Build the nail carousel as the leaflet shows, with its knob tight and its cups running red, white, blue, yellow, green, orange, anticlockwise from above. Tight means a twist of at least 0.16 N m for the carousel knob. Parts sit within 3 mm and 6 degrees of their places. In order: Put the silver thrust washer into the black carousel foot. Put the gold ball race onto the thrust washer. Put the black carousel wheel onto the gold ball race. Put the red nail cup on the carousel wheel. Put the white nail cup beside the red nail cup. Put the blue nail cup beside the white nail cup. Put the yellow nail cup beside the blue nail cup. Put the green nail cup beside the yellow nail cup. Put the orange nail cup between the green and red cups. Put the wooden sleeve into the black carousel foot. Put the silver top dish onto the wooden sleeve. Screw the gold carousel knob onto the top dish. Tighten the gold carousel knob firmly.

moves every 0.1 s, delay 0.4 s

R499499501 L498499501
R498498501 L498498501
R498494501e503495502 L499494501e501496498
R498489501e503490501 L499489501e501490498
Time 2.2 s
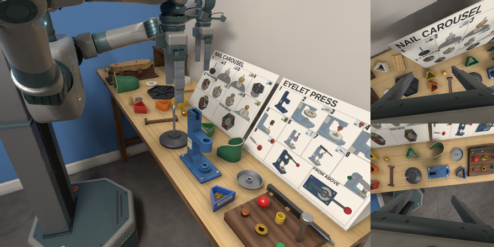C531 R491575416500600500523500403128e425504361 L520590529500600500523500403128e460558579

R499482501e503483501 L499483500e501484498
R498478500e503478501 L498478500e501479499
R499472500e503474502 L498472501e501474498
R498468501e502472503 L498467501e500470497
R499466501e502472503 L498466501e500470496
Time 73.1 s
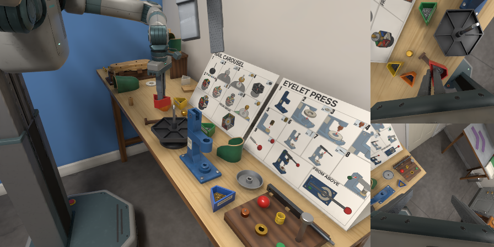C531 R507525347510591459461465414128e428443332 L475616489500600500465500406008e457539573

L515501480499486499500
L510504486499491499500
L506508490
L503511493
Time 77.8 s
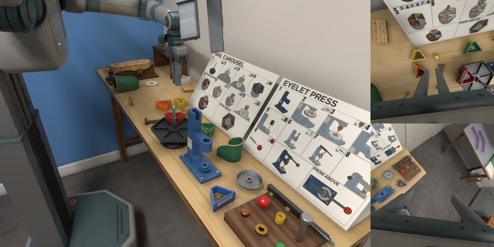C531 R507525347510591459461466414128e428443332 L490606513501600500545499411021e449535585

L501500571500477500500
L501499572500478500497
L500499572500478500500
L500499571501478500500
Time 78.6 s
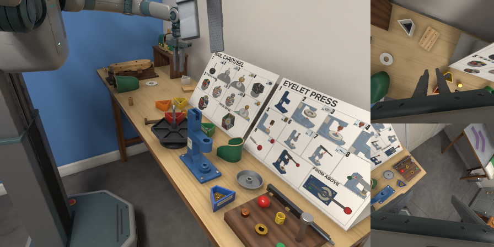C531 R507525347510591459461466414128e428443332 L492607562501600500584499446023e423533609

L502510567501480499500
L504521561501484499500
L506535550501490500500e505512496
L508547539501495500500
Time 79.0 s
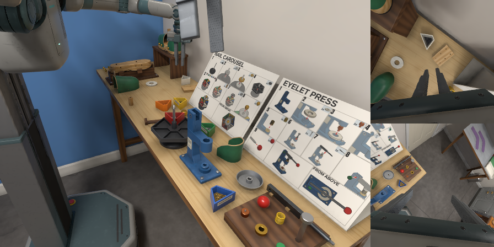C531 R507525347510591459461465414128e428443332 L493607586500600500595500470023e414531614

L507550525
L505545514
L502534506
L500523502
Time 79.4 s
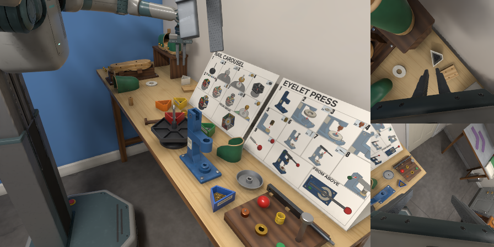C531 R506525347510591459461465414128e428443332 L495615606500600500599500487023e411533616

L499512500
hold
hold
hold
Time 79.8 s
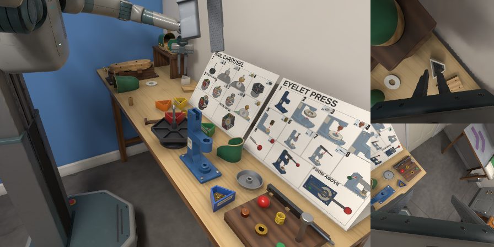C531 R507525347510591459461465414128e428443333 L497630611500600500599500488023e414540613

hold
hold
hold
L499498499
hold
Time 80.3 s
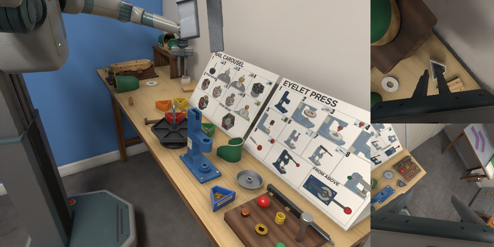C531 R507525347510591459461465414128e428443333 L497632611501600501599500488023e415541612

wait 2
L499502499
L500505500
L500509500
L500512500
L500513500
L500513499
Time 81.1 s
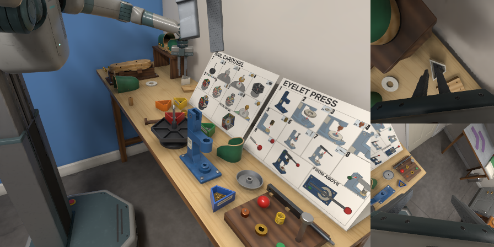C531 R507525347510591459461465414128e428443333 L497632611501600501599500488023e415541612

L500511499
L499508499
L499505500
hold
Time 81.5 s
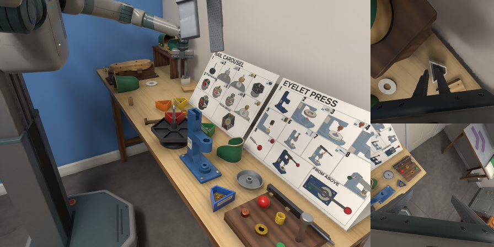C531 R507525347510591459461465414128e428443333 L497637611500600501599500488023e416543611

hold
L499499500500500500477
hold
hold
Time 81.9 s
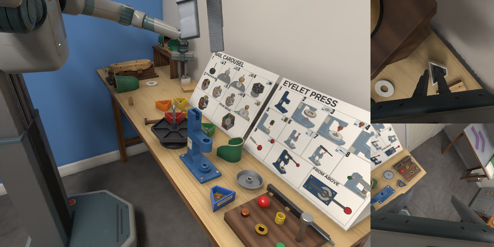C531 R507525347510591459461465414128e428443333 L497640611500600501599500488023e416545610

hold
hold
hold
hold
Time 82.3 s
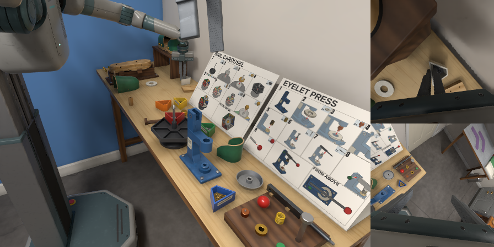C531 R507525347510591459461465414128e428443333 L498640611501600501599499488008e416545610

hold
L498500500
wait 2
L498496500
L498492500
L499486500e502491501
L500480499
L499472499
L498463499
L499452497
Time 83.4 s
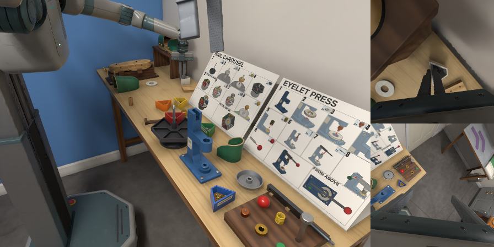C531 R507525347510591459461465414128e428443333 L497639611500600501599500488008e416545610

L498444492
L496449476500501500500
L492460461500503500500e497483505
L490476447500505500500
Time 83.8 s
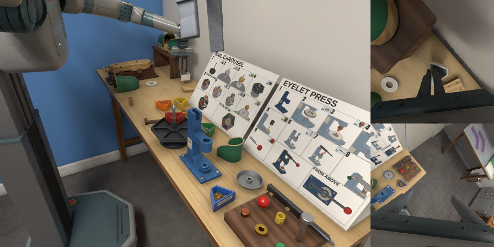C531 R507525347510591459461465415128e428443332 L497631611501600501599500488008e415541612

L489488441499505500500
L488496438499505501500
L489499437499505501500
L489500436499505501500e515503492
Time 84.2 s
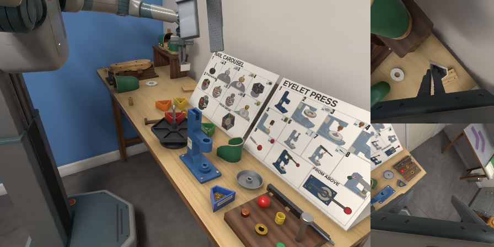C531 R506525347510591459461465415128e428443332 L496614605501600501599499487008e412534615

L488500436499505500500
L488500437499505500500
L488500437499505500500
L488500437500505500500
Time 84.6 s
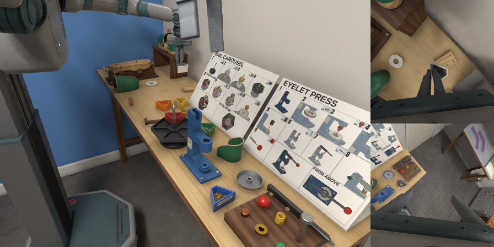C531 R507525347510591459461465415128e428444333 L493612585501600501598499481008e413533615

L488500437500505500500
L488499437500505500500e529506479
L488499437499505500500
L489498437499505500500
